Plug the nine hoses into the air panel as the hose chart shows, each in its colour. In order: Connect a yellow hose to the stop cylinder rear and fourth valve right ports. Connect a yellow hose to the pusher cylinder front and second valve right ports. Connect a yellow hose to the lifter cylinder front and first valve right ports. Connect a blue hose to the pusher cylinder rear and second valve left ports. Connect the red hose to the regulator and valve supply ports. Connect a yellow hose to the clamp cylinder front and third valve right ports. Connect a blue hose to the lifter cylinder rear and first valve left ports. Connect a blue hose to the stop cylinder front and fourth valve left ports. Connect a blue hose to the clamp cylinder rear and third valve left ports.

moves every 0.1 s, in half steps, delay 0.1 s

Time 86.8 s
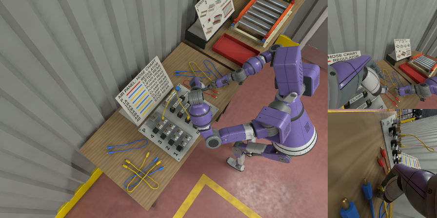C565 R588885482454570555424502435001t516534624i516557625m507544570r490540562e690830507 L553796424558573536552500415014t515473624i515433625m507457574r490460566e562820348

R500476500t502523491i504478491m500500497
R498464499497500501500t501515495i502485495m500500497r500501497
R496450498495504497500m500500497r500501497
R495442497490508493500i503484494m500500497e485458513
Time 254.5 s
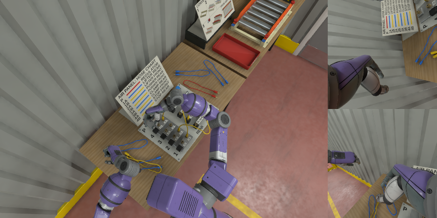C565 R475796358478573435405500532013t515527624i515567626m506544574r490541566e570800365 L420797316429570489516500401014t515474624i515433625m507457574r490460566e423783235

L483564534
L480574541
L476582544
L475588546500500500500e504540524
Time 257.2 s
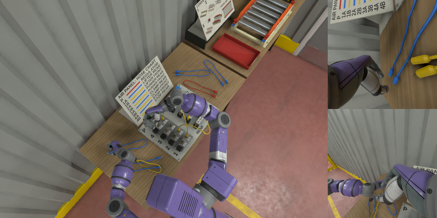C565 R475796358478573435405500532013t515527624i515567626m506544574r490541566e570800365 L404875346429569488517499401014t515474624i515433625m507457574r490460566e434823256

L498534499498500499500
L500534500
L500528500
L501524498
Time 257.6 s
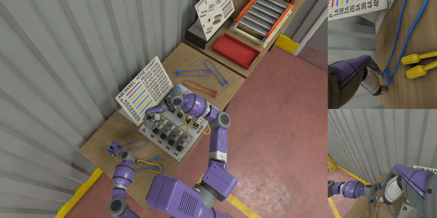C565 R475796358478573435405500532013t515527624i515567626m506544574r490541566e570800365 L404882346429569487517498401014t515474624i515433625m507457574r490460566e436826256

L500520500
L500516500
L500510500498500499500
hold
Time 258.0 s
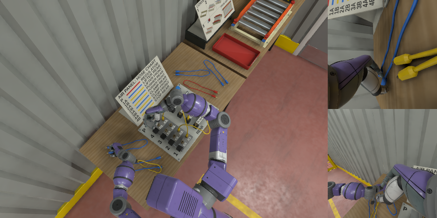C565 R475796358478573435405500532013t515527624i515567626m506544574r490541566e570800365 L404885346429569487517498401014t515474624i515433625m507457574r490460566e437829257

L500502500
hold
Li500500501
hold
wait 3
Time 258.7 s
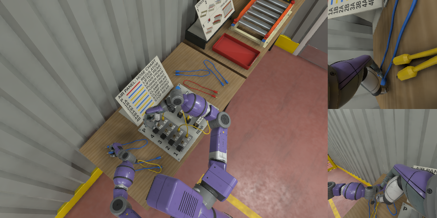C565 R475796358478573435405500532013t515527624i515567626m506544574r490541566e570800365 L404885346429570487517498401013t515474624i515434626m507457574r490460566e437829257

Lt500495500i501507500
L500500500
Lt500495500i501508499
L498502499t500496500i501509499
Lt500496500
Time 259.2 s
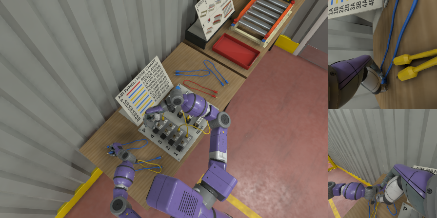C565 R475796358478573435405500532013t515527624i515567626m506544574r490541566e570800365 L404885346429570487516498401006t515469624i515439626m507457574r490460566e437829257

Lt500499499i500502499
Lt501486495i502514494m500500498r500500499
Lt503474490i505526488m500500497r500500497
Lt504467484i507533482
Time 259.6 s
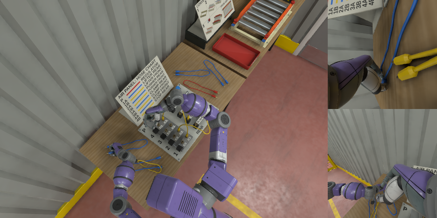C565 R475796358478573435405500532013t515527624i515567626m506544574r490541566e570800365 L404885346429570487516498401003t515467624i516442625m507456573r490460565e437829257

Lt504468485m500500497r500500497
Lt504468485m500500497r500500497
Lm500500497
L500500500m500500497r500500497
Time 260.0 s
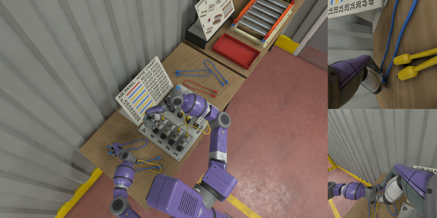C565 R475796358478573435405500532013t515527624i515567626m506544574r490541566e570800365 L404885346429570487517498401001t515466624i516443625m507456570r490460561e437829257

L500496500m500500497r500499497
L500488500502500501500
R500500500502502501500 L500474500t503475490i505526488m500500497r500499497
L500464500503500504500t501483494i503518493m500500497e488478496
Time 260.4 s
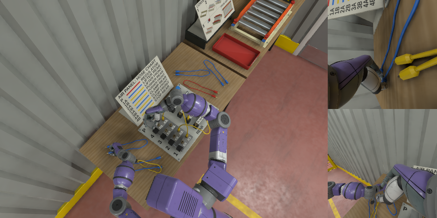C565 R475796358478573435405500533013t515527624i515567626m506544574r490541566e570800365 L404884346429569487517498401001t515466624i516443625m507456567r490459558e437828256

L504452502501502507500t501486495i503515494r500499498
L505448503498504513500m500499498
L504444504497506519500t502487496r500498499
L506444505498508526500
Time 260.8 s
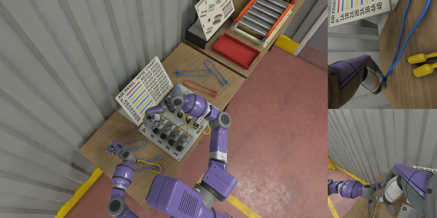C565 R475796358477573436406500533013t515527624i515567626m506544574r490541566e571800365 L404874346424564489515500401000t515465623i517444625m507456563r490458556e434824256

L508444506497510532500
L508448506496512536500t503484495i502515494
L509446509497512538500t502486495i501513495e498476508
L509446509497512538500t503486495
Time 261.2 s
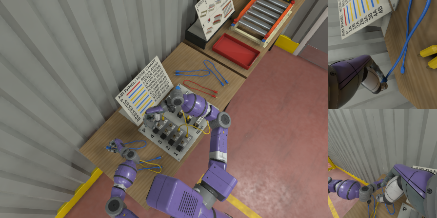C565 R475796358477573436406500533013t515527624i515567626m506544574r490541566e571800365 L405861348411545494507500400001t515466624i518444625m507455563r490457555e433820256

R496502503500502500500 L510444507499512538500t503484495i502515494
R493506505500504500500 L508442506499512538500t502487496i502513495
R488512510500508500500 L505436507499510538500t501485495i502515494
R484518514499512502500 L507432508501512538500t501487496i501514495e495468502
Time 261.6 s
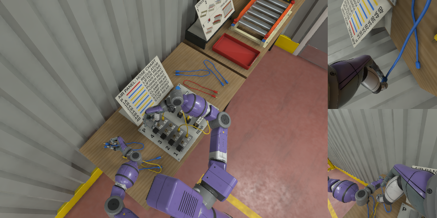C565 R474796359476573436406500535013t515527624i515567626m506544574r490541566e571800365 L407848350402519502498500400000t516465624i517444625m507455563r490457555e432815256

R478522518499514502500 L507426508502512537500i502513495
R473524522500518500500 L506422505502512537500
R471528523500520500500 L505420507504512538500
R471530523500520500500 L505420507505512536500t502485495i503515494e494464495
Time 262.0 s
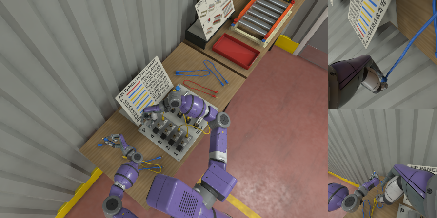C565 R469801363469573439411500546013t515527624i515567626m506544574r490541566e570801365 L408831351401491511489500401001t516465624i516444625m507455563r490457555e431809256

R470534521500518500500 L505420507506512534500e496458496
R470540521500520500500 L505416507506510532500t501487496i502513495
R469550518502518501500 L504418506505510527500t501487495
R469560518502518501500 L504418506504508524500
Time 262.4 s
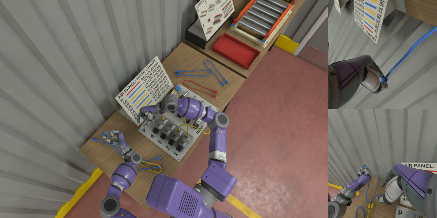C565 R462809368461573444418500558013t515527624i515567626m506544574r490541566e569803365 L410813353407468518481500402000t516465624i516444625m507455563r490457555e430801255

R468568515500516500500 L504416506505506518500e499454493
R467576513500516500500 L504414506504506515500
R468582511500516500500 L504414506503506513500
R467586508500516500500 L502414505503506513500
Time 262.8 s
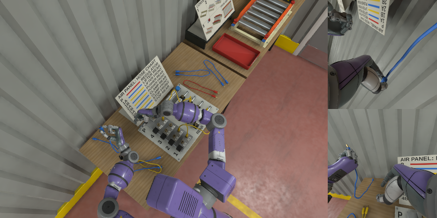C565 R455824371454573449425500566013t515527624i515567626m506544574r490541566e567807365 L411795355413455521476500403000t516465623i516444625m507455563r490457555e429792253

R466588510500516500500e485524499 L502410505504506511500e504454488
R468586511500516500500 L502412505504506511500e505452489
R468582511502516501500 L504416506504506511500e505460489
R471576510502514501500 L503422504504506511500e506464492
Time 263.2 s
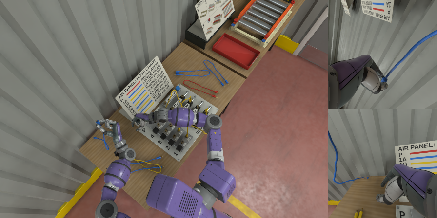C565 R448842374449573454433500574013t515527624i515567626m506544574r490541566e563813365 L411776356418448524472500404000t516465623i516444625m507455563r490457555e430783250

R474570507500512500500 L503434504502504510500
R479554507500510500500 L503442504501504507500
R487540505500508500500 L503462504502502505500
R490526502 L502472501
